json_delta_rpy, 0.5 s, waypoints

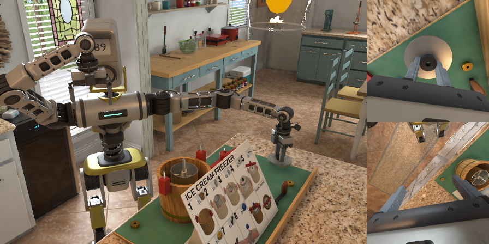R 267 -82 426, 0 0 -100, 0 100 0, 110. L 303 707 78, 0 0 -100, 99 -13 0, 35. Base. Camera 1357 -123 824, -86 30 -41, 33 94 0

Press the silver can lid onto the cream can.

{"right": {"position": {"x": -0.1, "y": -0.2, "z": 0.0}}, "left": {"position": {"x": 7.4, "y": -143.0, "z": 133.1}, "rotation": {"roll": 0.0, "pitch": 0.1, "yaw": 0.0}, "grip": 0.23}}
